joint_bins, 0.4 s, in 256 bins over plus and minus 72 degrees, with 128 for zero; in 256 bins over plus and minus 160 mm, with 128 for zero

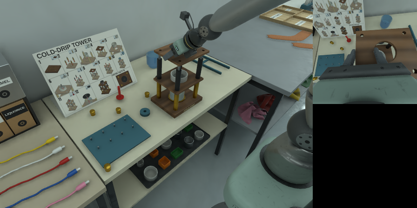R joints -8 5 -6 126 -4 4 5, 566 14 280, 71 1 -71, 2 -100 0, 56. Torso joints 519. Base. Camera 30 561 690, 57 -49 -66, -65 -76 1

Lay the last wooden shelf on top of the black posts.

149 129 149 128 139 126 115 108 128 128 128 128
